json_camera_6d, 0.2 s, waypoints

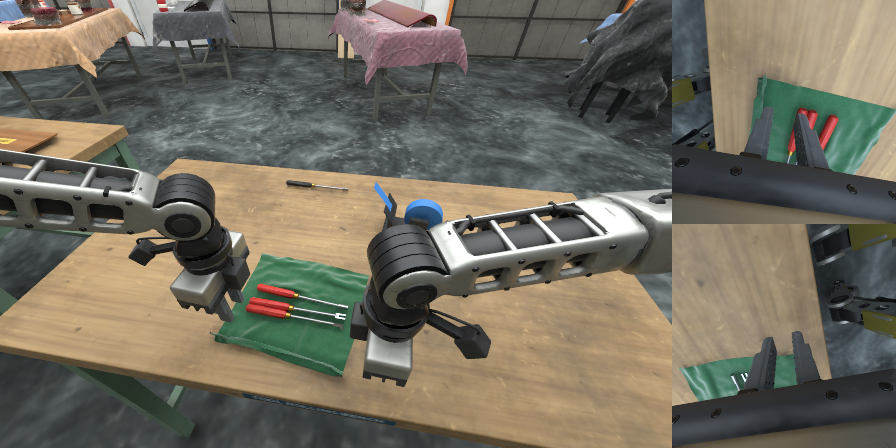R 63 192 402, 0 73 68, -20 66 -72, 20. L -172 134 467, 0 74 68, 23 -66 72, 25. Base. Camera 1325, 0 -73 -68
{"right": {"position": [0.063, 0.192, 0.402], "rotation": [0.979, 0.141, -0.149, -0.205, 0.664, -0.719], "gripper": 0.020}, "left": {"position": [-0.172, 0.134, 0.467], "rotation": [-0.974, -0.151, 0.168, 0.226, -0.660, 0.716], "gripper": 0.025}, "base": [0.000, 0.000, 0.000]}

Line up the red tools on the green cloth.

{"right": {"position": [0.063, 0.192, 0.402], "rotation": [0.979, 0.139, -0.150, -0.205, 0.664, -0.720], "gripper": 0.020}, "left": {"position": [-0.158, 0.126, 0.477], "rotation": [-0.972, -0.156, 0.174, 0.234, -0.660, 0.714], "gripper": 0.025}, "base": [0.000, 0.000, 0.000]}
